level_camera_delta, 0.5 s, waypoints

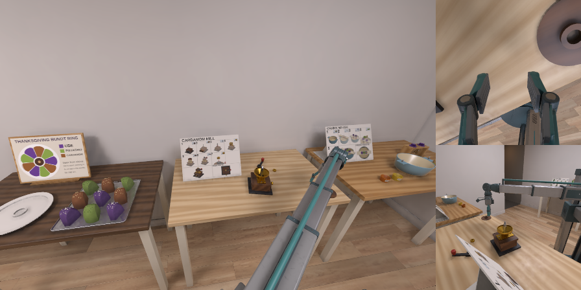R 618 720 795, -18 98 11, 84 21 -51, 49. Base. Camera 1651, 0 49 87, 100 0 0

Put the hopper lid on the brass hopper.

R592527495488500480503 B500500500
